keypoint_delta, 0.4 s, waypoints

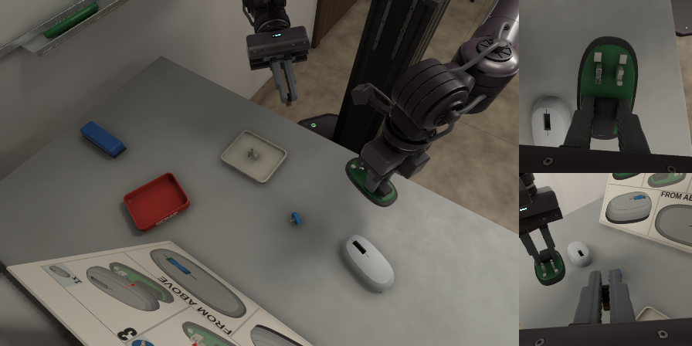R 48 423 433, 19 31 -93, -98 5 -18, 7. L 206 498 295, 0 100 0, 84 0 55, 21. Camera 595, -1 85 53, 100 1 0

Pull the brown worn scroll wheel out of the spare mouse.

R479491510448532503461532514 L513522483482500488517500511
